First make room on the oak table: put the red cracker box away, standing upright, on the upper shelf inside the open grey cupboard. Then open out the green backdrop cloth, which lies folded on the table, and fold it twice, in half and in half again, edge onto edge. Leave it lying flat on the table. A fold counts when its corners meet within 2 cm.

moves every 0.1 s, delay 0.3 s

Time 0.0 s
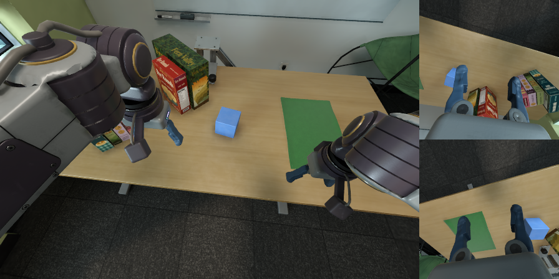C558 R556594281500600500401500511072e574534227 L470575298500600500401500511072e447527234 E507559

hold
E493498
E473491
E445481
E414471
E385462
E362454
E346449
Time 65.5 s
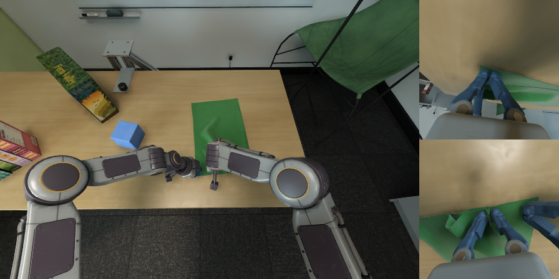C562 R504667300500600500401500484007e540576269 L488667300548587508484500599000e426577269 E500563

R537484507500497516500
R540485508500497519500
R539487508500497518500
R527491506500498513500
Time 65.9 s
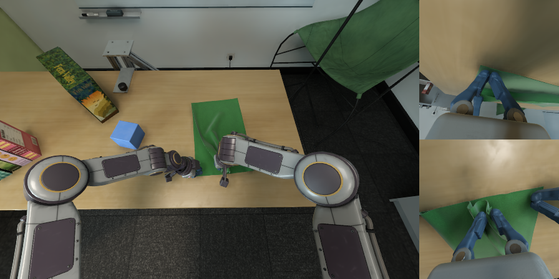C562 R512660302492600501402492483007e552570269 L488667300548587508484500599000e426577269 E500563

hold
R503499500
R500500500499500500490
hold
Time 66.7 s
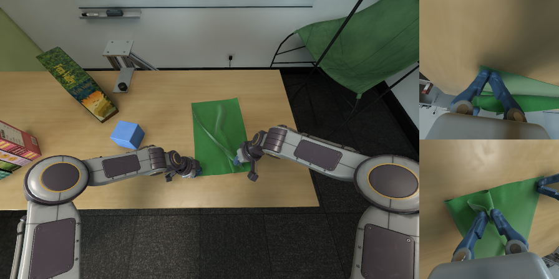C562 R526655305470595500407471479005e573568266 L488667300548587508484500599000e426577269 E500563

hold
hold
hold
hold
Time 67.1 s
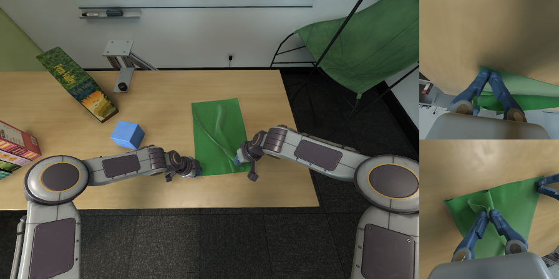C562 R526655305470595500407471479002e573568266 L488667300548587508484500599000e426577269 E500563

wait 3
L499493499499498500500
L499487499498495501510
L500486500497489502507
L501492500495483504508
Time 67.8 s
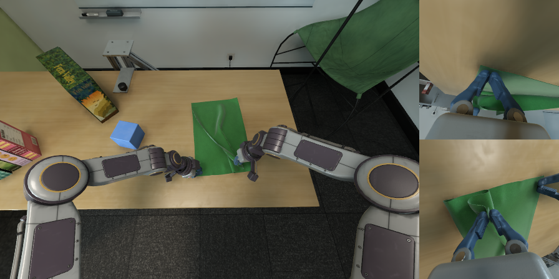C562 R526655305470595500407471479002e573568266 L488667300548587508484500599000e426577269 E500563

L501497501494480505500
L501500500493479505500e507501502
L501500500494479505503
L501500499494478505505
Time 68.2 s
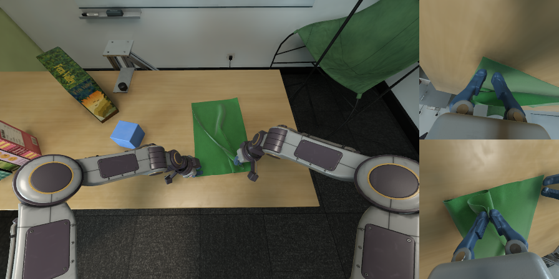C562 R526655305470595500407471479002e573568266 L488663300544589511470503595007e426574268 E500563

L501500500494478505500
L501500500493478505500
L500500500493479505500
L500499500494479505505
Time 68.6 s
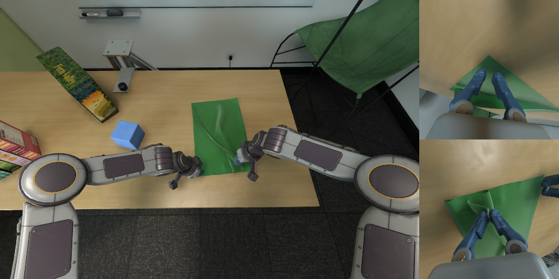C562 R526655305470595500407471479002e573568266 L488663299535592514445508583011e428574269 E500563

L500499500494479505500
L501499500494478505503
L501500499493478506500
L501500499493478506503
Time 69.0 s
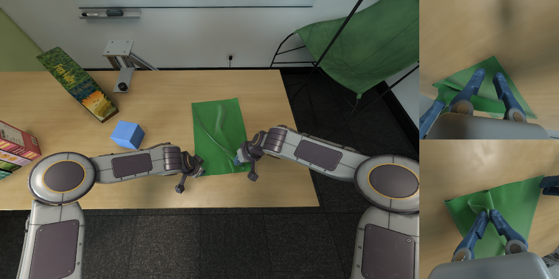C562 R526655305470595500407471479002e573568266 L488663299526595515425510565016e432573269 E500563

L501500499494479505500
L501500499494479505500
L500500499494479505500
L501499498494479505505
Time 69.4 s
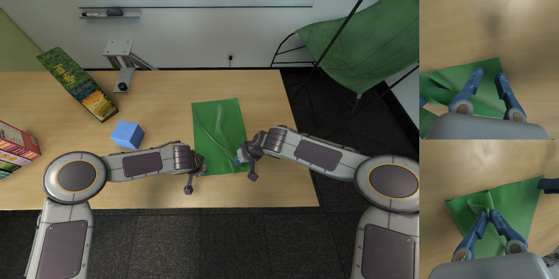C562 R526655305470595500407471479002e573568266 L489663299516598512410509542021e438573270 E500563

L501499498494479505500
L501500499494479505503
L501501499494480505500e514510501
L501504499495483504500
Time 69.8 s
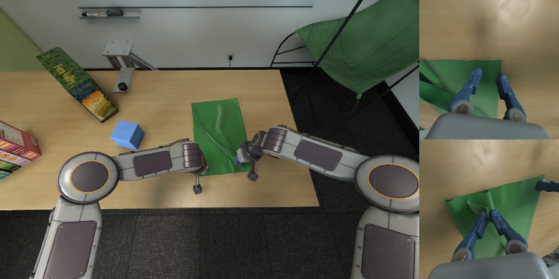C562 R526655305470595500407471479002e573568266 L489662299508599508402506516026e443574270 E500563

L501510499496489503500
L500515500
L500513500
hold
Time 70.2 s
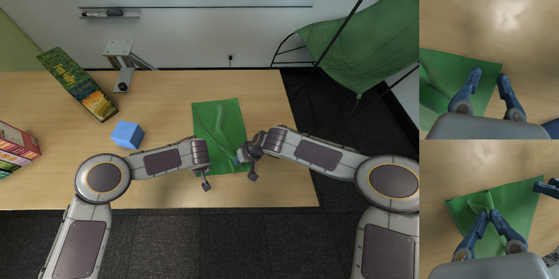C562 R526655305470595500407471479002e573568266 L489663298501600502400501493028e447577271 E500563

hold
L500501500501500500494
hold
hold
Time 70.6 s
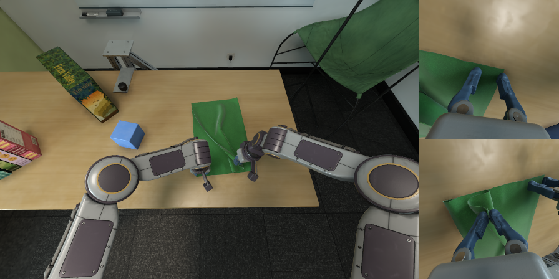C562 R526655305470595500407471479002e573568266 L489667298500600500400500490028e450580271 E500563

hold
hold
hold
hold
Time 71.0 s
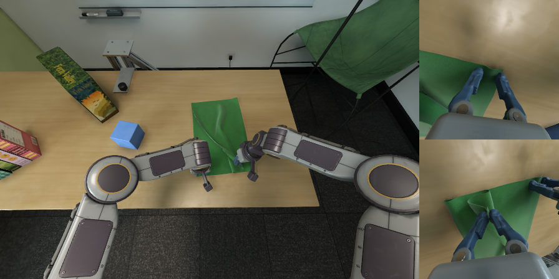C562 R526655305470595500407471479002e573568266 L489667298500600501400500490022e449580271 E500563

hold
hold
hold
hold
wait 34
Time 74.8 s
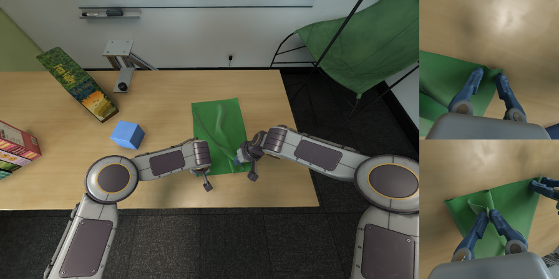C562 R526655305470595500407471479002e573568266 L489667298500600501400500490022e449580271 E500563

hold
hold
hold
hold
hold
L500500500500500500490
L500500500500500500490
L500500500500500500490
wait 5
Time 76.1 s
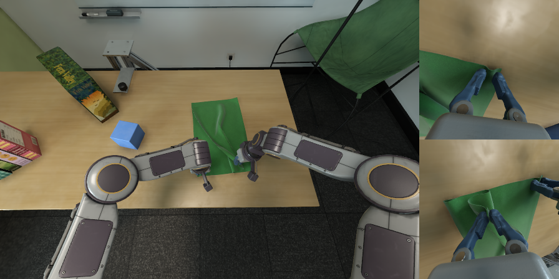C562 R526655305470595500407471479002e573568266 L489667298500600501400500490012e449580271 E500563

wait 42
L500500500500500500497
L500500500500500500508
hold
hold
hold
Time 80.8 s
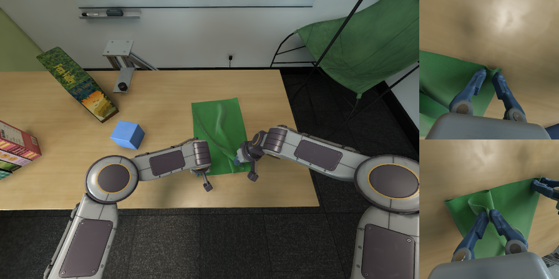C562 R526655305470595500407471479002e573568266 L489667298500600501400500490012e449580271 E500563

hold
hold
hold
hold
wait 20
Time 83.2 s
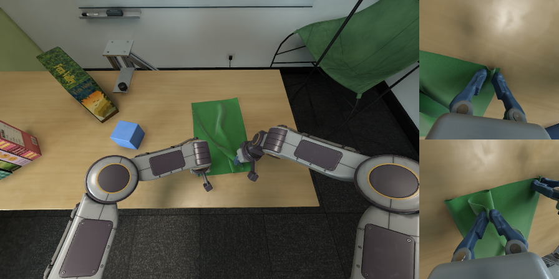C562 R526655305470595500407471479002e573568266 L489667298500600501400500490010e449580271 E500563

hold
hold
hold
hold
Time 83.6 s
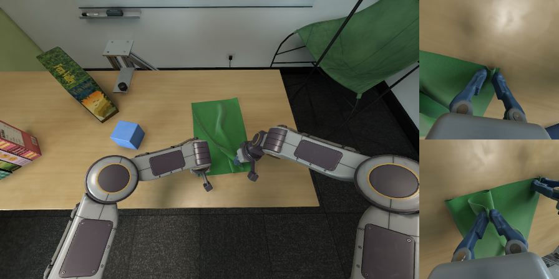C562 R526655305470595500407471479002e573568266 L489667298500600501400500490010e449580271 E500563

hold
hold
hold
hold
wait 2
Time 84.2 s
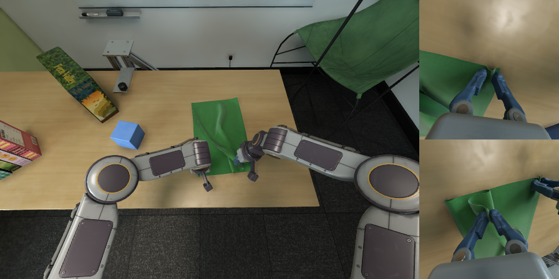C562 R526655305470595500407471479002e573568266 L489667298500600501400500490010e449580271 E500563

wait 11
L500501500500500500496
hold
L500500500500500500496
L500500500
hold
hold
hold
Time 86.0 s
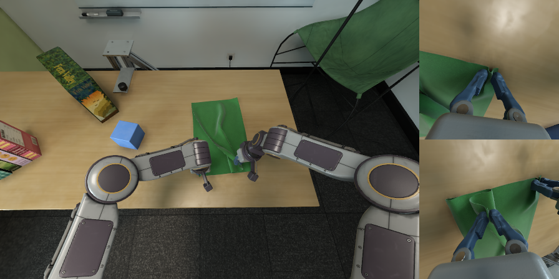C562 R526655305470595500407471479002e573568266 L489667298500600501400500490007e450580271 E500563

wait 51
L500498500
L500489500
L500481500
L500482500
hold
hold
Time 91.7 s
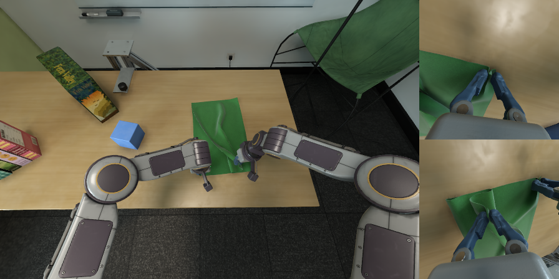C562 R526655305470595500407471479002e573568266 L489666298500600501400500490007e449579271 E500563

hold
hold
hold
hold
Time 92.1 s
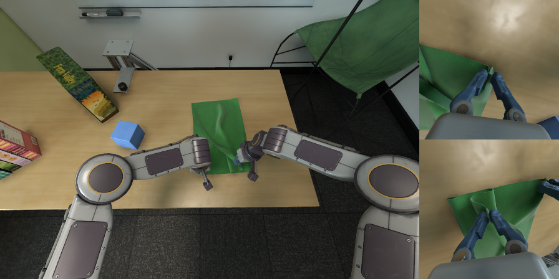C562 R526655305470595500407471479002e573568266 L489662298500600501400500490007e449576271 E500563

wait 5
L500505500
L500510500
L500514500
L500514500500500500505
L499510500
L499505500500500500508
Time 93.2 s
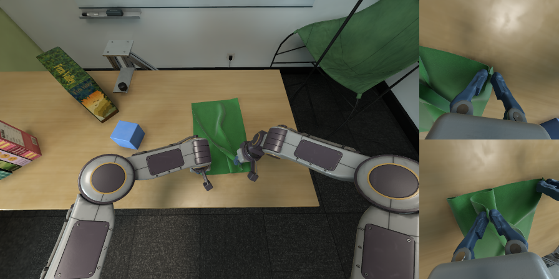C562 R526655305470595500407471479002e573568266 L489664298500600501400500490007e449577271 E500563

hold
L500500500500500500507
hold
hold
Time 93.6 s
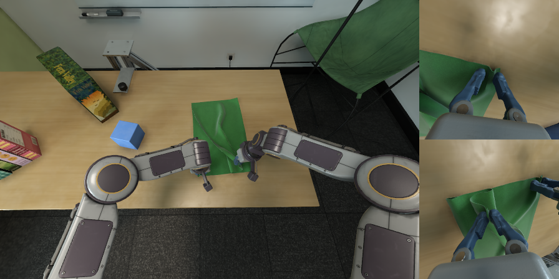C562 R526655305470595500407471479002e573568266 L489667298500600501400500490015e450580271 E500563

hold
L500500500500500500508
hold
hold
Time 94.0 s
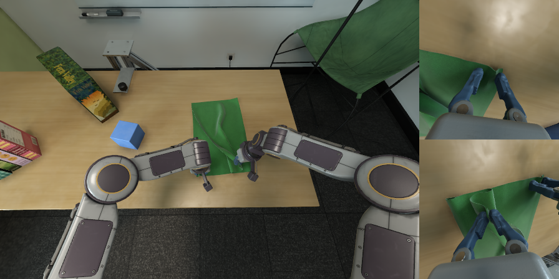C562 R526655305470595500407471479002e573568266 L489667298500600501400500490022e450580271 E500563

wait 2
L501497500
L501495500
L502495500
L503498500
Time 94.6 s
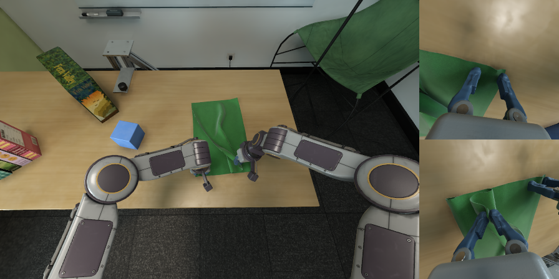C562 R526655305470595500407471479002e573568266 L489667299500600501400500490030e450580271 E500563

L503501500
L502503500
L501504500
L500504500
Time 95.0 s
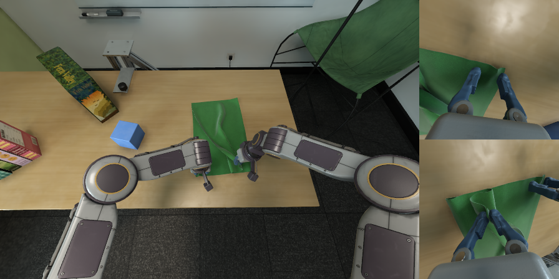C562 R526655305470595500407471479002e573568266 L489666299500600501400500490030e450579271 E500563

hold
hold
hold
L500500500500500499492
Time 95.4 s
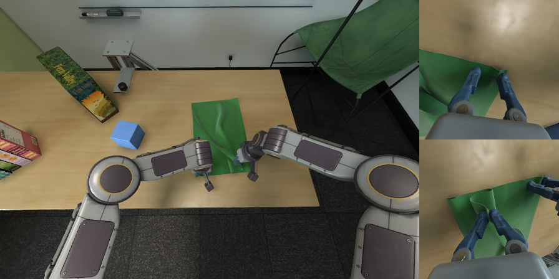C562 R526655305470595500407471479002e573568266 L490667298500600501400500490030e451580271 E500563

hold
hold
hold
hold
L500501500500500500503
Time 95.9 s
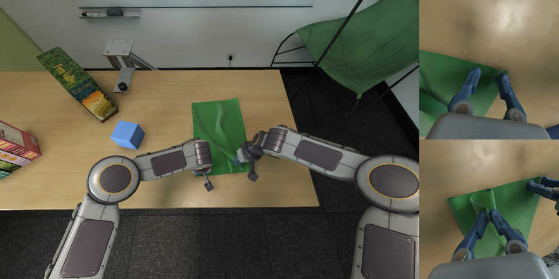C562 R526655305470595500407471479002e573568266 L490667298500600501400500490029e450580271 E500563

L500501500500500500497
hold
L500500500500500500496
hold
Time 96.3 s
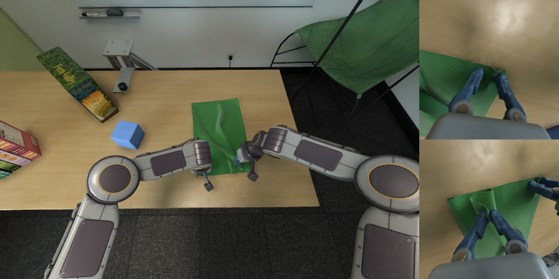C562 R526655305470595500407471479002e573568266 L490667299500600501400501490022e450580271 E500563

hold
hold
hold
hold
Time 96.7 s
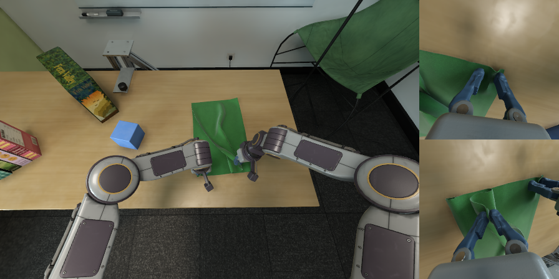C562 R526655305470595500407471479002e573568266 L490667299500600501400501490019e450580271 E500563

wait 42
L500500500500500500494
hold
hold
hold
hold
hold
L500501500500500500497
hold
